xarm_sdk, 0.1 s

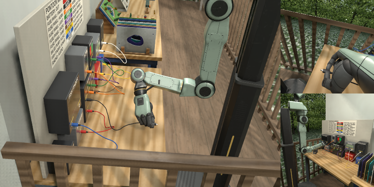R 275 169 62, -41 -3 -91, -11 99 2, 0, tips 22 42 128, 25 68 131, 8 53 78, -13 50 69. Base. Camera 80 1264 964, 20 -82 -54, -96 -28 6
arm.set_servo_cartesian([274.5, 169.4, 62.2, 178.8, -24.1, -173.5])
arm.set_gripper_position(0)
arm.move_thumb(22.4, 41.8, 128.4)
arm.move_index(25.5, 67.8, 130.6)
arm.move_middle(8.1, 52.8, 77.6)
arm.move_ring(-13.5, 49.8, 69.4)
base.move(0.0, 0.0, 0.0)

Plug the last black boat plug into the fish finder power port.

arm.set_servo_cartesian([304.4, 183.6, 97.2, 179.2, -24.8, -182.1])
arm.move_thumb(23.5, 50.2, 125.0)
arm.move_index(26.5, 59.7, 126.3)
arm.move_middle(8.0, 53.6, 76.3)
arm.move_ring(-13.4, 50.4, 68.3)
